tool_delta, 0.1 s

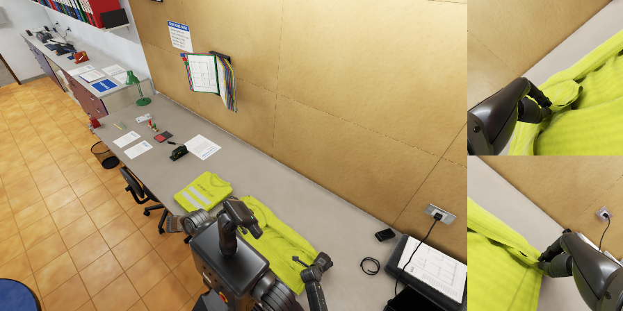R 397 1329 569, 25 94 24, 67 -34 66, 0, tips 16 40 125, 22 51 126, 5 48 126, -13 47 121, -28 49 109. L 34 1317 836, 24 94 24, -67 34 -66, 0, tips 13 -39 124, 22 -50 126, 7 -51 126, -13 -47 121, -28 -49 109. Base. Camera 1359, -4 68 74, 100 6 0

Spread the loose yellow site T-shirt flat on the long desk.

R500500501500500500501t503528485i497485492m499497496r499507500l499505502 L500500500t506472486i497512494m498506496r500493500l498494500 B500500500
